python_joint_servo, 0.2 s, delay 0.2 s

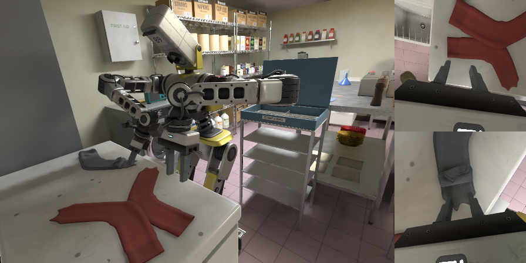R joints 100 4 -117 108 -105 88 -29, 387 -45 871, 36 -35 -87, -71 -70 -1, 36. L joints 106 71 -100 107 90 -85 37, 442 349 983, 18 1 -98, 2 -100 -1, 45. Torso joints 389. Base. Camera 717 721 1266, -66 -67 -34, -70 71 -6
right.servo_j([1.738, 0.072, -2.035, 1.893, -1.827, 1.542, -0.499])
right.gripper.move(0.036)
left.servo_j([1.844, 1.248, -1.746, 1.872, 1.568, -1.488, 0.642])
left.gripper.move(0.045)
torso.move(0.389)
base.move(0.000, 0.000, 0.000)

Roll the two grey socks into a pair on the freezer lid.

right.servo_j([1.723, 0.067, -2.047, 1.883, -1.840, 1.533, -0.496])
left.servo_j([1.844, 1.246, -1.746, 1.870, 1.568, -1.488, 0.641])
